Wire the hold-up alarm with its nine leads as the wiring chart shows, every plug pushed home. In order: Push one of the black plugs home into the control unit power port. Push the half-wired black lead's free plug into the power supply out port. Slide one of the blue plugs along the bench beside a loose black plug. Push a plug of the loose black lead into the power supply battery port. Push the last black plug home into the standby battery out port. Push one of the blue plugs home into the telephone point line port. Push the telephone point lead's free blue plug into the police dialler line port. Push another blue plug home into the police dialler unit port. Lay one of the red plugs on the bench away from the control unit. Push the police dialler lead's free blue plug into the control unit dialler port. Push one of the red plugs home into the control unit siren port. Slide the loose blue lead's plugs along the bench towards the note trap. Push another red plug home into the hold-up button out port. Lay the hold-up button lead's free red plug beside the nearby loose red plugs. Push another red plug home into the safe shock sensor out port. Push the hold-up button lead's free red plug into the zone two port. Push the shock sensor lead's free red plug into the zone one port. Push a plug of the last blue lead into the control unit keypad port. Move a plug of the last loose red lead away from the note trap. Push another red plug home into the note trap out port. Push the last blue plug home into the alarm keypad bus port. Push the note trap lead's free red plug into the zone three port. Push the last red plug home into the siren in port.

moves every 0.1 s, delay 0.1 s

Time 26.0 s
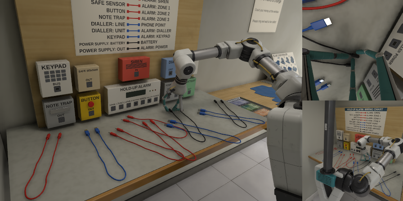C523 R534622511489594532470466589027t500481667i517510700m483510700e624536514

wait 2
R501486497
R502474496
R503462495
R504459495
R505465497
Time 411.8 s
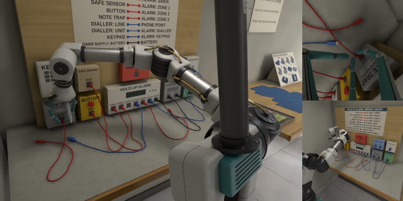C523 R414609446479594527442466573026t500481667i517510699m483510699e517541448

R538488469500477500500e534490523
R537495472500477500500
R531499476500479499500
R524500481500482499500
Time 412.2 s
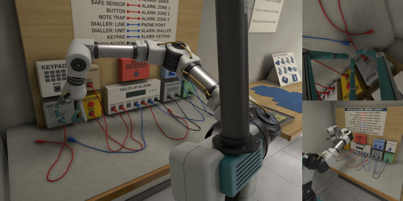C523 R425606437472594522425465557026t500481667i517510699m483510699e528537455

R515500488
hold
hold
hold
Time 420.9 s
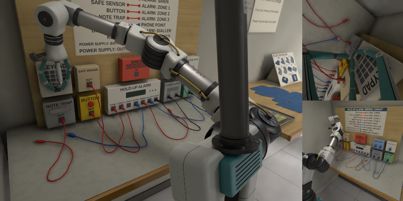C523 R409576451485595526452470582026t500481667i517509700m483510700e507530431

R530482482500488501500
R543493479501484501500e548486541
R544518482501480501500e550498549
R536542487501477501500e544512548
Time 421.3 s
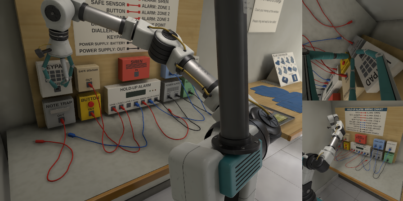C523 R418572446481595525442469575026t500481667i517509700m483510700e521525442

R522559492500476500500e530528544
R511568496500475500500e520536537
R504565498500476500500
R502557499501476501500
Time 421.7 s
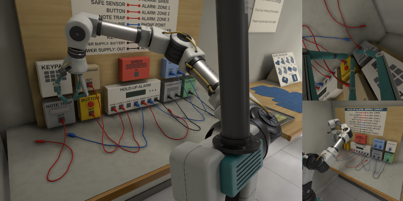C523 R425590443474594520424467557026t500481667i517509700m483510700e530534454

R502546499501479501500
R502536499501483501500
R502523498500489501500
hold
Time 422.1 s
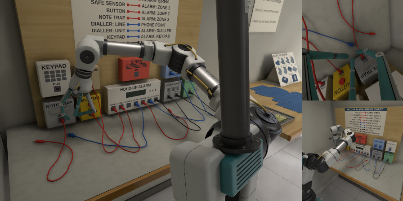C523 R425605443469594514414466538026t500481667i517509700m483510700e533542460

hold
hold
hold
R497512495
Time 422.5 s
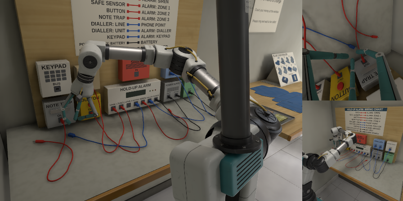C523 R425607443468594513413465535026t500481667i517509700m483510700e534543460

R495524491
R494536490
R495537493
R498532497
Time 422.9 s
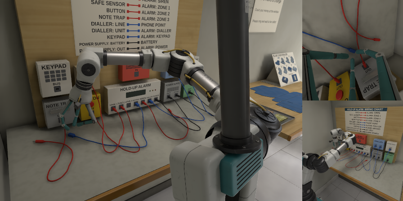C523 R423616441468594513413466535026t500481667i517509700m483510700e531547460

R500524498
R500514498
hold
R500502498
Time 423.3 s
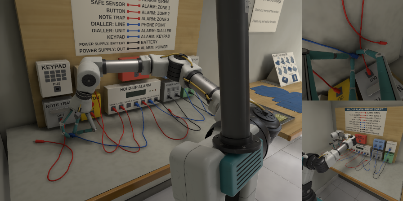C523 R423623441468594513413466535026t500481667i517509700m483510700e531550461

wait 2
R500499499m500501499
R500493499
R501483499
R501472499i500501500
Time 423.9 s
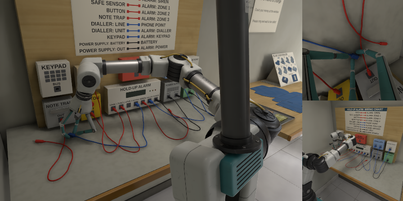C523 R423622440468594513413466535026t500481667i517509700m483510699e531550461

R500465498
R500465499
R499468499
R500476499e500488496
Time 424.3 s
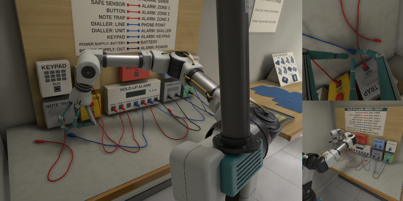C523 R423612441468594513413465535027t500481667i517510700m483510699e531545460

Re500494498
R500493499
hold
hold
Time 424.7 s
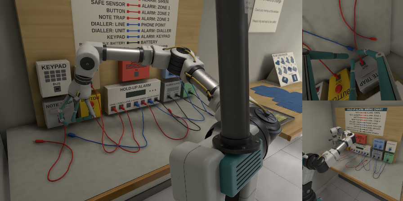C523 R423608441468594513413466535027t500481667i517510700m483510699e532543459

hold
R501512498
R501525497
R501536498
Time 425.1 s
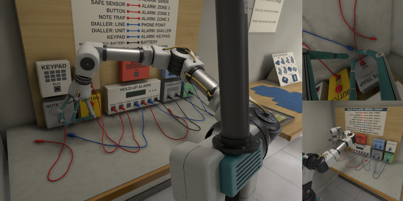C523 R424611441468594513413466535027t500481667i517510700m483510699e531545460

R500536498
R499529500
R500521500
R500512500
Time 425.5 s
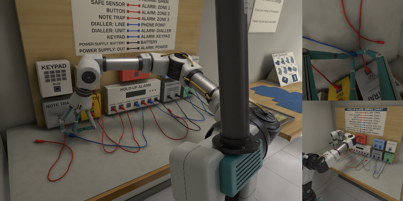C523 R423621441468594513413466535027t500481667i517510700m483510699e531550461

hold
hold
hold
hold
Ri494496500m505497501
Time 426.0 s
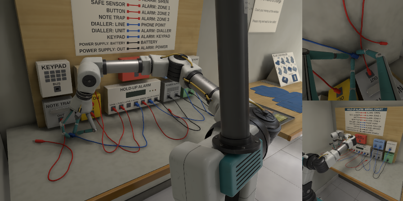C523 R423623441468594513413466535027t500481667i517510700m483510699e531550461

hold
Ri494496500m505497501
R500499499i494496500m507496500
Ri493496499m507495499
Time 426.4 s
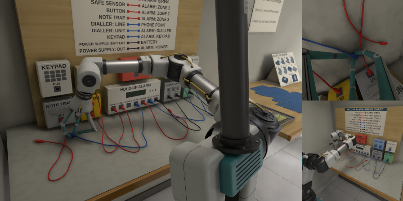C523 R423623441468594513413465535019t500481667i512507701m487508701e531550461

Ri492496499m508495499
Ri490495497m510494497
Ri488495496m512495496
Ri487496496
Ri486498496m513497496
hold
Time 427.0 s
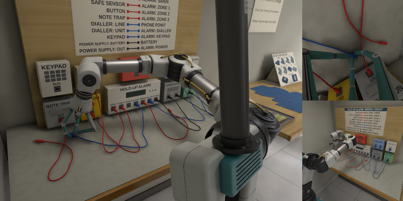C523 R423622441468594513413465535017t500481667i511505701m488505701e531550461

hold
R507492496
R513482494500499499500
R515470492
R512463492500498500500e508483499
R505461493e504482496
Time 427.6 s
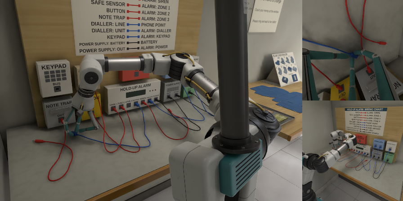C523 R427617439468594513413466535016t500481667i511504701m488505701e534547462

R499460495e501482494
R495459496500499500500
R493459496500498499500
R492459495501497499500
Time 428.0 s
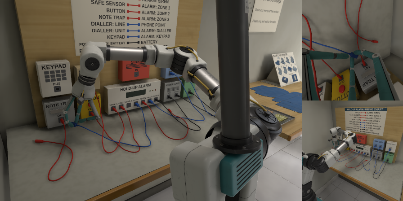C523 R427604438468594512412466533016t500481667i511504701m488505701e534540459

R492459493501497500500
R490460492501497500500
R488461491500497500500
R486462490500496500500
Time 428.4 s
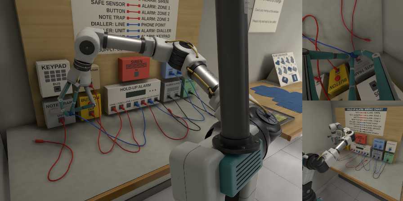C523 R424592437468594512411466530016t500481667i511504701m488505701e531536455

R486462489500496500500
R486462488500496501500
R485461488500497501500
R485461488500497501500
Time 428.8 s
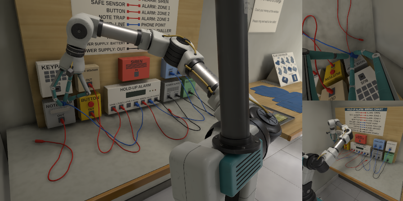C523 R419580434467594510410466526016t500481667i511504701m488505701e526531450

R485462487
R485462487501505500500
R485464486501514500500
R487470490501521500500
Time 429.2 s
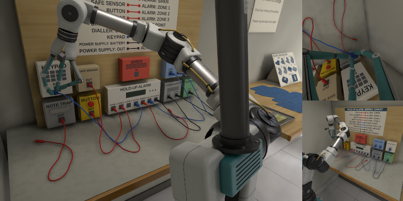C523 R414568430467594510410466527016t500481667i511504701m488505701e520526442

R490480496501524500500
R497498507500525500500
R503515514500525501500
R507526519500525501500e502504507
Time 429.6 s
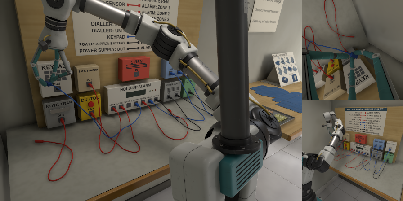C523 R412563431471594518420466549016t500481667i511504701m488505701e516523435

R508530521500525501500e502505508
R506527522500525500500
R502524524500524500500
R498519524500519500500
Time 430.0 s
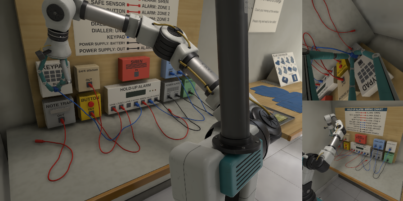C523 R414572438477594525437466570016t500481667i511504701m488505701e517524437

R496513520500513500500
R497506513501507500500
hold
hold
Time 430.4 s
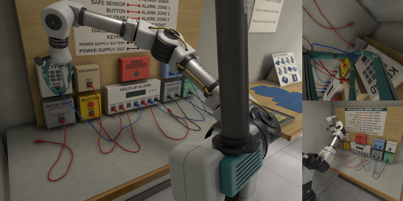C523 R414576445481594528448466578016t500481667i511504701m488505701e515526437

R500499499
R500499499500500500500
hold
hold
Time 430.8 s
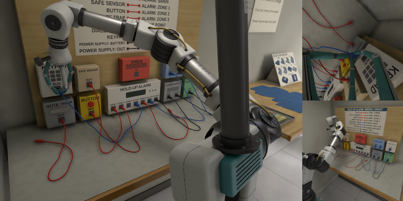C523 R414576446481594529448465578016t500481667i511504701m488505701e515526437

hold
hold
R494499504498502498500
R490499509496503497500
R488500510496503497500
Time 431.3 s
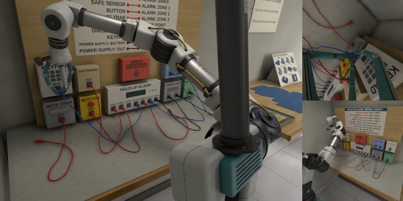C523 R413576446482594528449467579016t500481667i511504701m488505701e513527435

R491500508
R495499505
R497497504
R497498504
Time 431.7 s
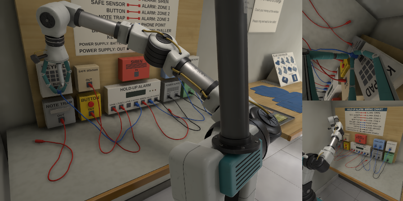C523 R411576449485596525449470581016t500481667i511504701m488505701e509529433

R496498505
R496499505
R496499505
R496500505
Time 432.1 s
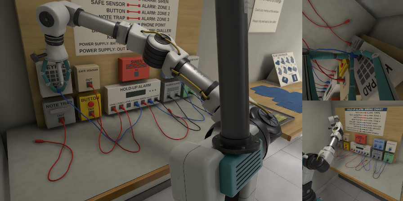C523 R409576451485596525449470581016t500481667i510502701m487503701e508530431

R496500505
hold
hold
hold
